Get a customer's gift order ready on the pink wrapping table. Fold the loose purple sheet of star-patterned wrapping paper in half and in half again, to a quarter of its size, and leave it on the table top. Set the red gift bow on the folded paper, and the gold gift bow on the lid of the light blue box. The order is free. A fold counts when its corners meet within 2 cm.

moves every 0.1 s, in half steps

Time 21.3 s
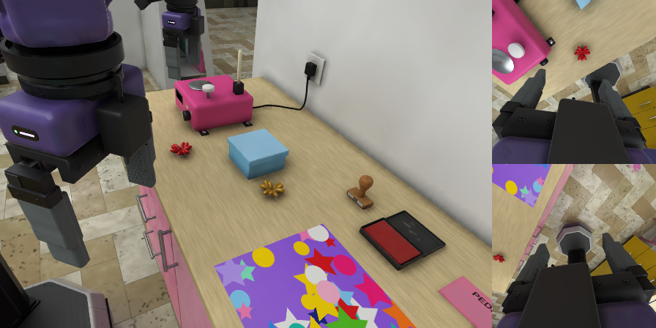C538 R473559301500600500471500404094e390492294 L468575433500600500470500404094e404480396

L500500500500500500486
L507504495500490500500
L518510485498476500500
L529516476498464500500
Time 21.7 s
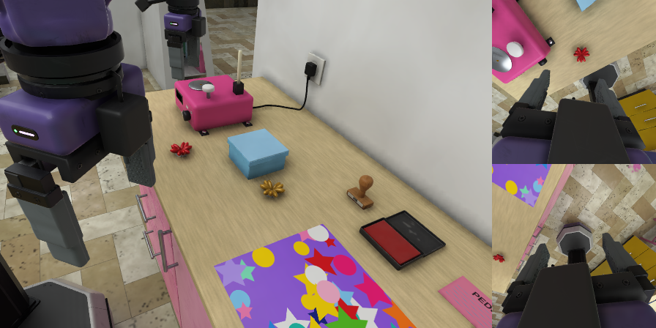C538 R473559301500600500471500404094e390492294 L470575432500600500477500403080e405480396

L534518471498456502500
R500500500 L536520469498454502500
L536520471498452502500
L536520471498452500500e526516498
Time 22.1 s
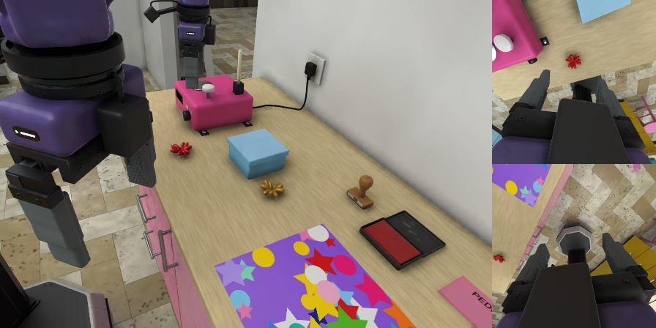C538 R473559301500600500470500404094e390492294 L475579428499600499503499400080e410484394

L536518471498452500500e525516503
L538518468498452500500
L538516470496452501500
L538518468496452501500
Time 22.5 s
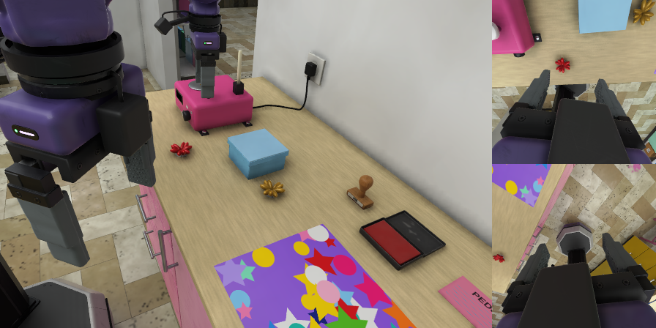C538 R473559301500600500471500404094e390492294 L481581423499600497529497404080e414487393

L538516468496454501500e525516505
L538518468498454500500e523516505
L538516470498454500500
L536516471498452500500
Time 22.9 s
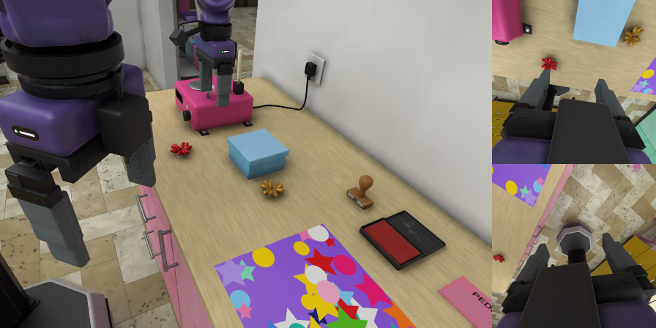C538 R473559301500600500470500404094e390492294 L488584418499600496553497415080e418490394

L538514470498452500500
L538514468498452500500
L538514468498452500500
L538516468498452500500
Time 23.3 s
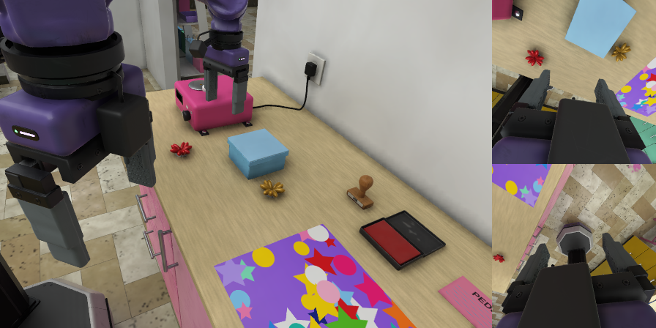C538 R473559301500600500470500404094e390492294 L494587413500600495574496432080e422494393

L538516468496452501500
L538516470498454500500
L538514470496454501500
L538514470498454500500
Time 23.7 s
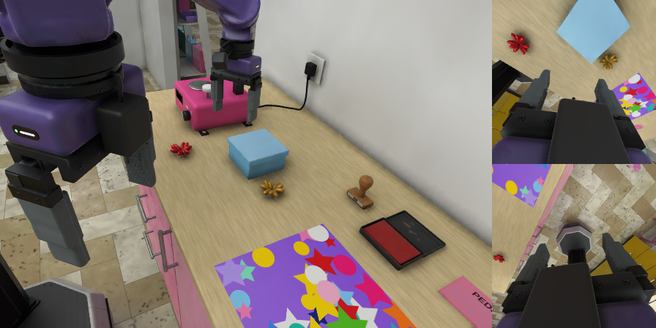C538 R473559301500600500470500404094e390492294 L500589408501600493589496454080e425499392

L538514468498452500500e523534489
L538516468498452500500e523536489
L538516468498452500500e521536491
L538518470496452501500e522536497
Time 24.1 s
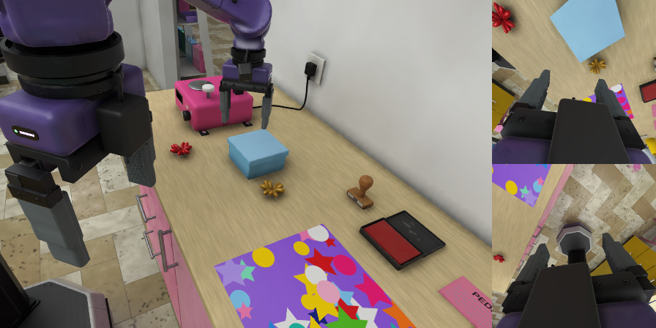C538 R473559301500600500470500404094e390492294 L506592403502600493598496479080e429504390

L539518472496452501500
L537520473498452500500
L536522471498454500500
L536524471498454500500
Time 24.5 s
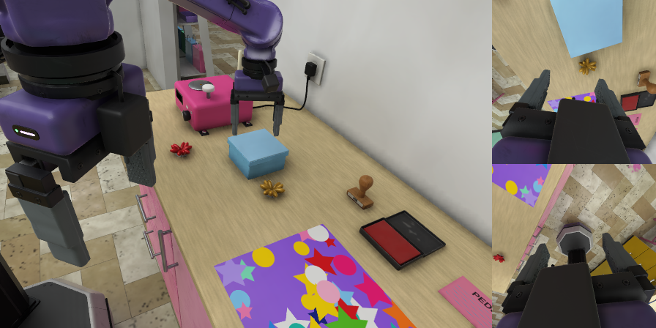C538 R473559301500600500471500404094e390493294 L512595399504600492600497505080e432510390

L534526471498454500500
L533528475498452500500
L531532476498452500500
L529534478496452501500
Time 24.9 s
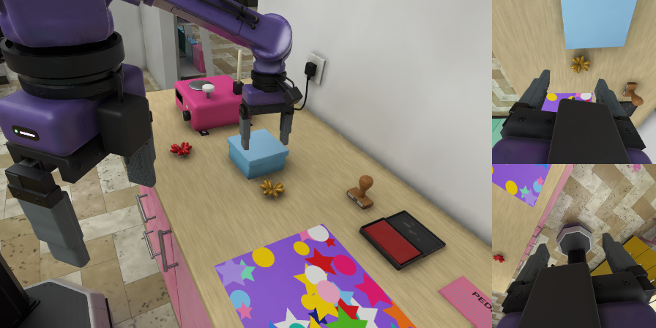C538 R473559301500600500470500404094e390493294 L518600395505600492595498531080e436517390

L528538480496452501500
L526540482496452501500
L524542483498452500500
L524542483498454500500
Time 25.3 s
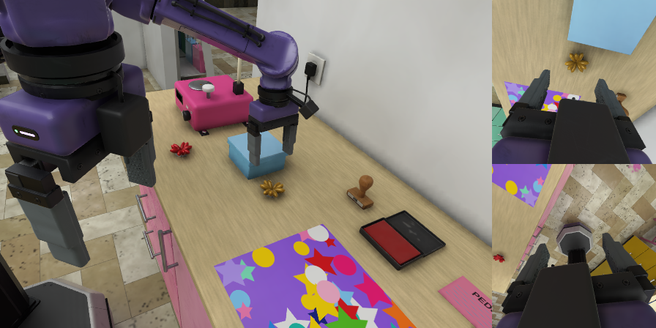C538 R473559301500600500470500404094e390493294 L522606392506599492583499556080e439524391

L524542483498454500500
L518534485498462500500
hold
hold
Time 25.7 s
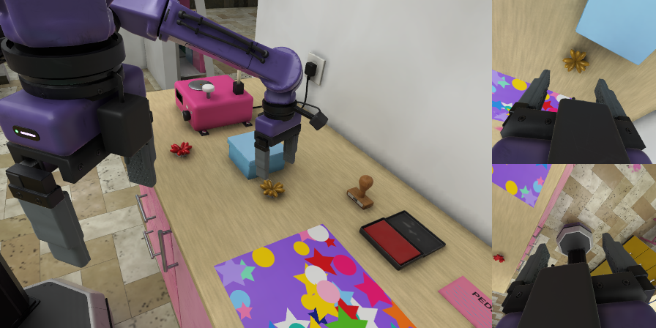C538 R473559301500600500470500404094e390493294 L525611390507599493571500571080e441530393

hold
hold
L500500500500500500500
hold
L500500500
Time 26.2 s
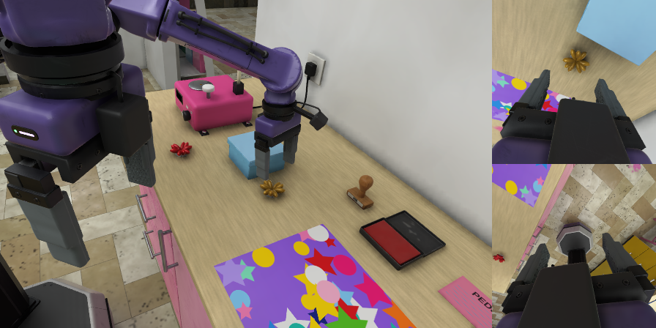C538 R473559301500600500470500404094e390493294 L525611390507599493570500571080e441531393

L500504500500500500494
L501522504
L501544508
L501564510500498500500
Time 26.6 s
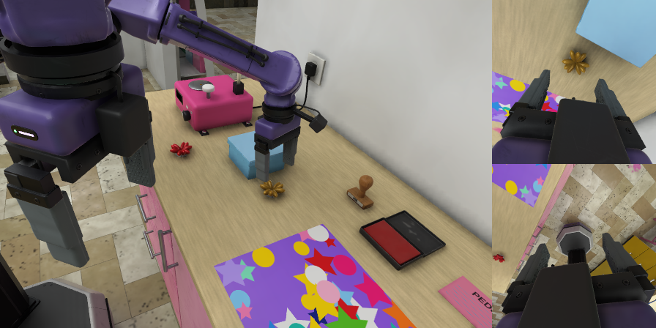C538 R473559301500600500470500404094e390493294 L525614390507599493570500571080e441532393

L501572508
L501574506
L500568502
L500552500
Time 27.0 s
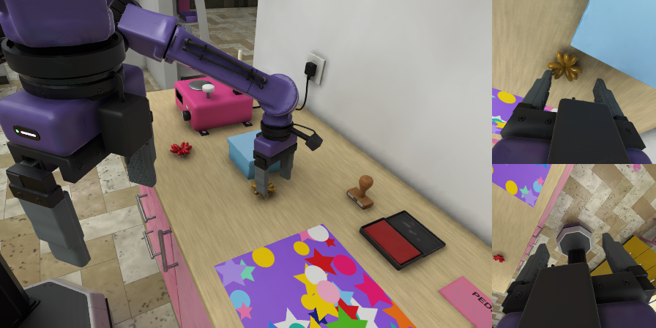C538 R473559301500600500470500404094e390493294 L525625391507599493570500572074e443540395

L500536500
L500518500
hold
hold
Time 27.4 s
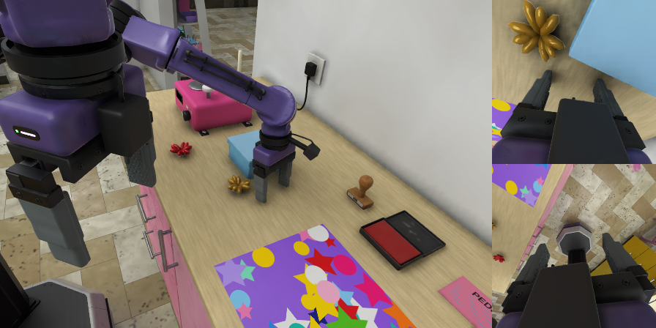C538 R473559301500600500470500404094e390493294 L525630391507599493570500572074e443544396

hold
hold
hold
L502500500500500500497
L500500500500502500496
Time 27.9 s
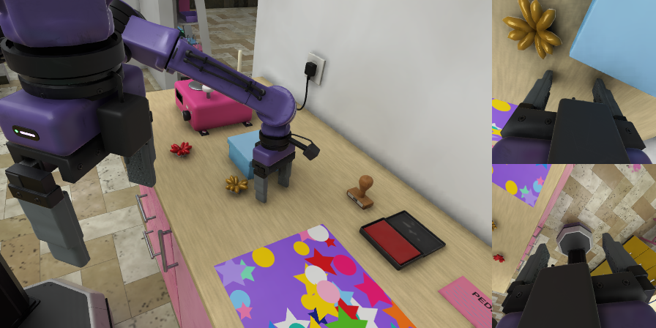C538 R473559301500600500470500404094e390493294 L525630391507599493570500572070e443544396

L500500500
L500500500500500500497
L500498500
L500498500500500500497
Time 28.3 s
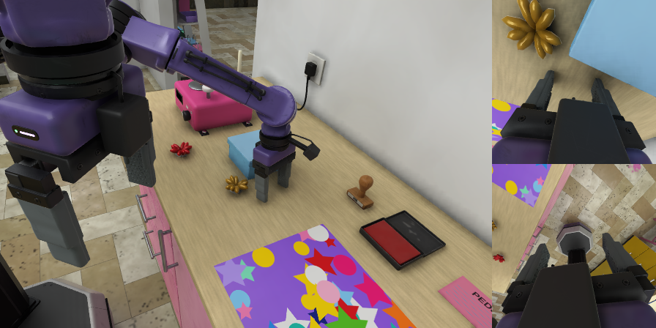C538 R473559301500600500470500404094e390493294 L525630391507599493570500571064e443544397

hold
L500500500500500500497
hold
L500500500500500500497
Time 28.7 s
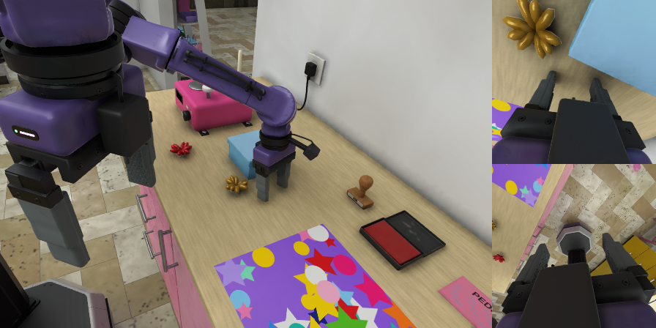C538 R473559301500600500470500404094e390493294 L525630391507599493570500571058e443544397

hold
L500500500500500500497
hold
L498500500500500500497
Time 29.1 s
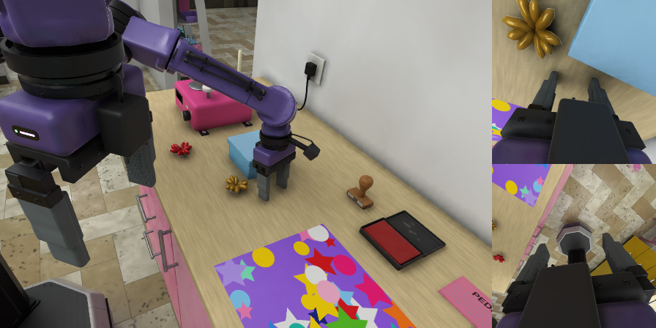C538 R473559301500600500470500404094e390493294 L525630391507599493570500571052e443544397

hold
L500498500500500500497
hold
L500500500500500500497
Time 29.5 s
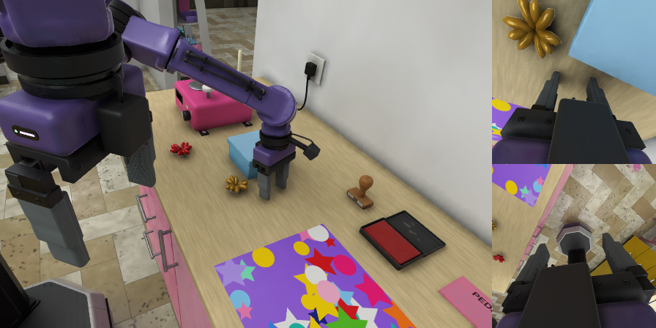C538 R473559301500600500470500404094e390493294 L525630391507599493570500571046e443544397

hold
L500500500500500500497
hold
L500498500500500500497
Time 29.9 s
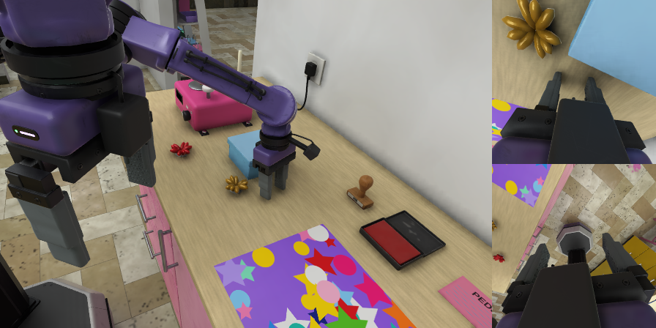C538 R473559301500600500470500404094e390493294 L525630391507599493570500571040e443544397

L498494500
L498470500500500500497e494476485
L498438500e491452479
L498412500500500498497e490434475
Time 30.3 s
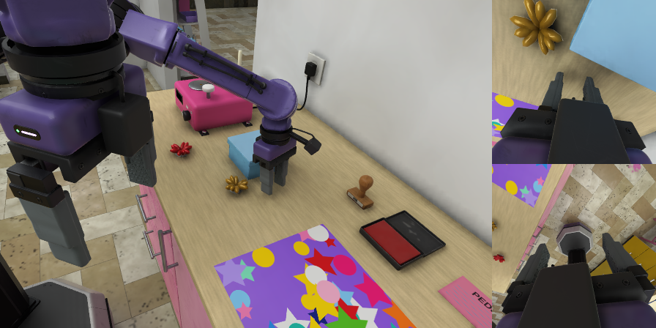C538 R473559301500600500470500404094e390492294 L525625391507599493570500571034e442541395

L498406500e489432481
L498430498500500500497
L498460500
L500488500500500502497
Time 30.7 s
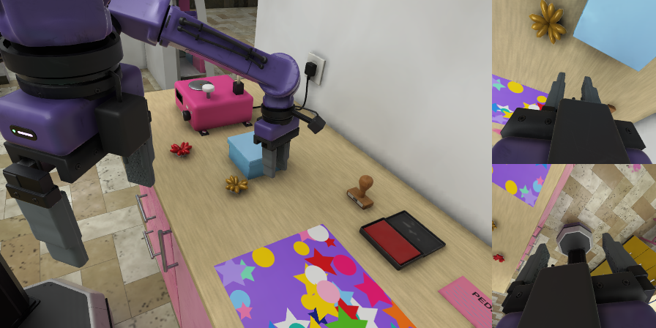C538 R473559301500600500470500404094e390492294 L525614391508599493570500571028e441532393

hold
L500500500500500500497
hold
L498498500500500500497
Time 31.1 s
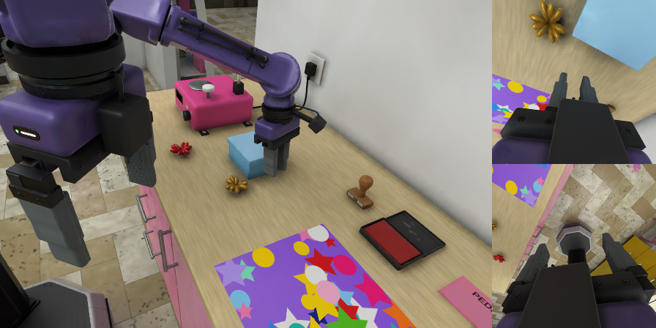C538 R473559301500600500470500404094e390492294 L525614391508599493570500571022e441532393

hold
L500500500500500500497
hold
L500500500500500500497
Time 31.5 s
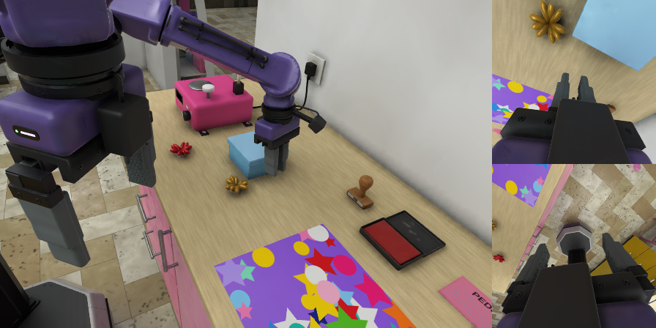C538 R473559301500600500470500404094e390492294 L525614391508599493570500571016e441532393

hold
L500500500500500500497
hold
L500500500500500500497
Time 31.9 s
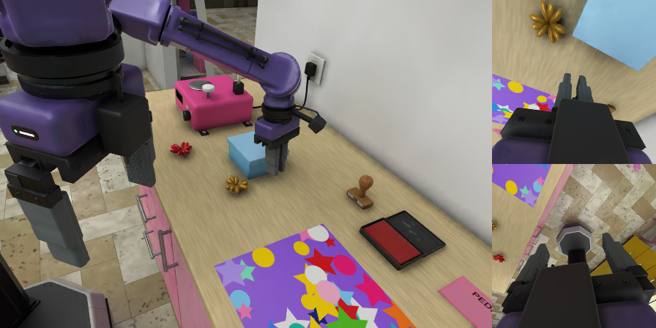C538 R473559301500600500470500404094e390492294 L525614391508599493570500571010e441532393

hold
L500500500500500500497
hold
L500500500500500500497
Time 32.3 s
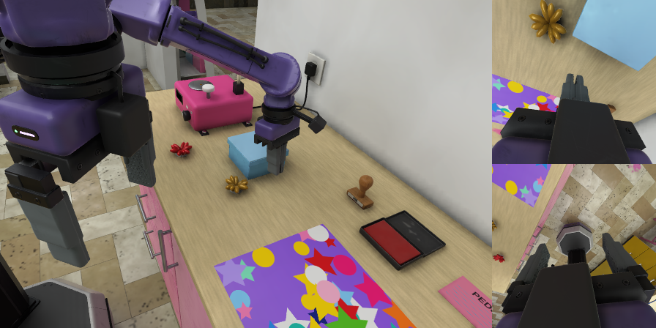C538 R473559301500600500470500404094e390492294 L525614391508599493570500571000e441532393

L496498501500506500540
L488492500502520500540
L480488499502536500540
L472484500504546499540
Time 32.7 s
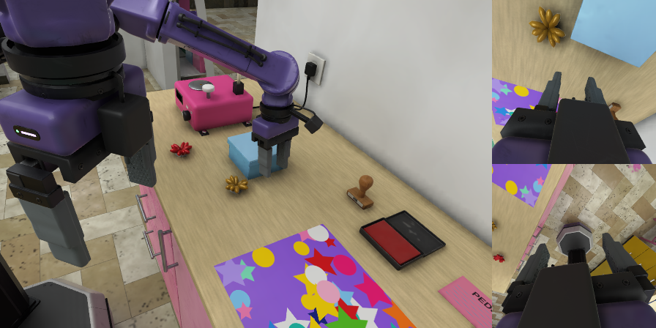C538 R473559301500600500470500404094e390492294 L523613391507599493578499563059e440531392

L470484500504550501536
L470486502506550501500
L472486500504550501500
L472488502504550501500e485478480
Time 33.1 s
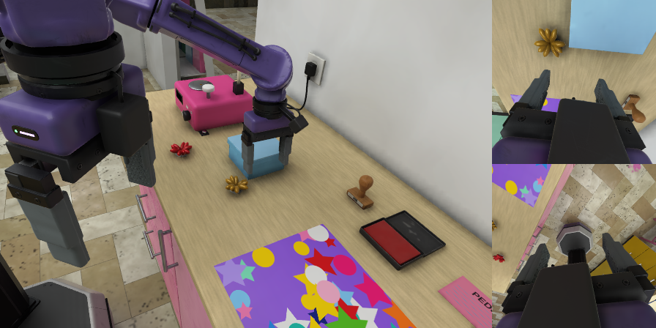C538 R473559301500600500470500404094e390492294 L518611391505600494592498539080e438525389

L470490500504550501500e485478480
L468492500506550501500
L468494500506548501500
L468498502504548501500
